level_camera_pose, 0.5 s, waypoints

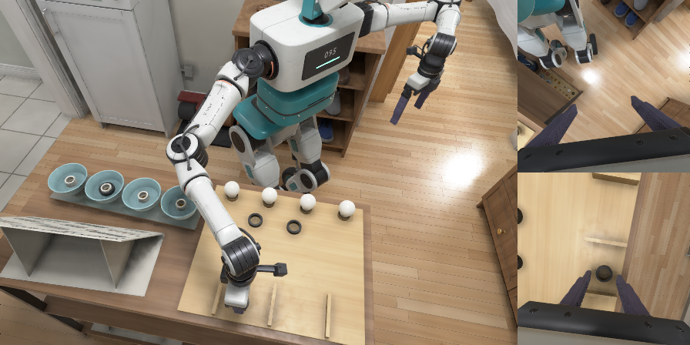R -16 870 260, 0 100 0, -17 0 -98, 60. L 547 772 868, 0 100 0, 79 0 61, 128. Base. Camera 935, 3 79 61, 100 -3 0
R496718315500600500483500402060 L637693467500600500579500561128 B500500500

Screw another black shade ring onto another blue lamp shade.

R495728315500600500483500402060
